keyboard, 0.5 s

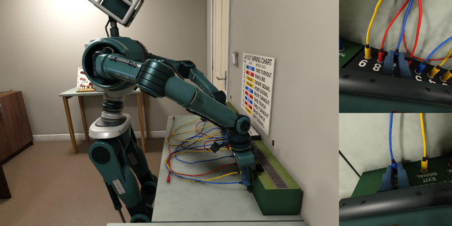R 235 457 660, 17 99 -1, 5 0 100, 11. L 243 458 981, 16 97 -15, 5 14 99, 11. Base. Camera 508, -2 30 95, 100 5 0

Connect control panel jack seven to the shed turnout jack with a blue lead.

R> d12 s2 x11 L> d11 f1 s1 x11
